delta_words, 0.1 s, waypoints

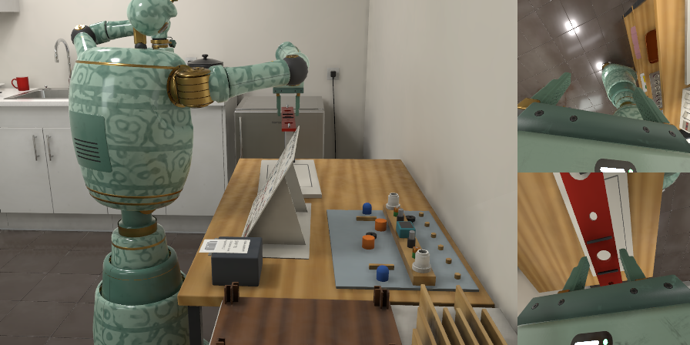R 103 350 1951, 0 100 0, -100 0 4, 54. L -385 241 2130, 0 100 0, 77 0 -64, 110. Base. Camera 609, 0 28 96, 100 2 0

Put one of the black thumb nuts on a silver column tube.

R right 40 up 30 near 80 ccw 5 close 10 L left 1 up 1 tipaway 0 B500500500
